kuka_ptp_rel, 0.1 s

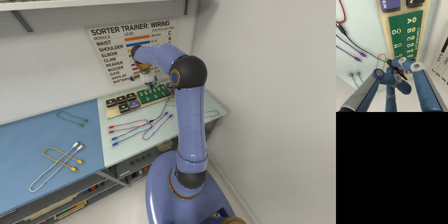R joints 22 24 31 86 -29 63 57, 600 -50 192, 24 -21 -95, 72 -62 32, 18, tips 0 28 99, 12 2 144, -11 1 143. Torso joints 453. Base. Camera 9 118 653, 57 -28 -77, -44 -90 0

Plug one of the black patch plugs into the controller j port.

PTP_REL {A1 -0.02, A2 -0.62, A3 -1.32, A4 2.74, A5 -3.39, A6 -5.15, A7 1.22}
GRIP(3.1)
